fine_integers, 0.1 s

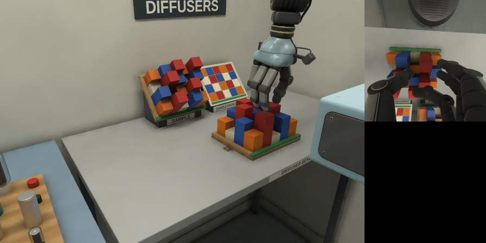R 506 -104 1029, 8 4 -100, 0 100 4, 57, tips 0 -41 176, 30 37 178, 0 39 178, -30 -17 149. Base. Camera 22 512 1286, 77 -50 -40, -55 -83 -2
50573,-10411,102886,7,30581,596,5679,0,-4136,17607,3034,3664,17808,0,3873,17826,-3034,-1740,14943,0,0,0

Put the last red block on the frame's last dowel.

50632,-10382,103700,2,30620,585,5650,0,-4095,17602,3034,3610,17762,0,3882,17819,-3034,-1764,14882,4,-1,-1
